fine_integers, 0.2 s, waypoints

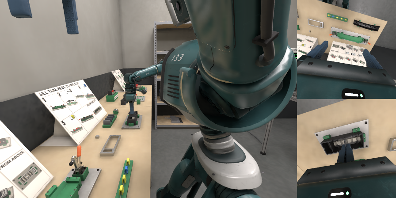R 324 -351 77, 0 0 -100, 1 100 0, 2. L 359 211 456, 0 0 -100, 0 100 0, 110. Base. Camera 193 468 386, 3 -96 -27, -100 -2 -2
32418,-35095,7711,79,31400,-51,243,35949,21105,45607,-26,31413,-16,11000,0,0,0

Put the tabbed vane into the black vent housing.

32295,-35096,6842,152,31475,59,405,35946,21058,45645,-26,31413,-15,11000,-37,-1,-1
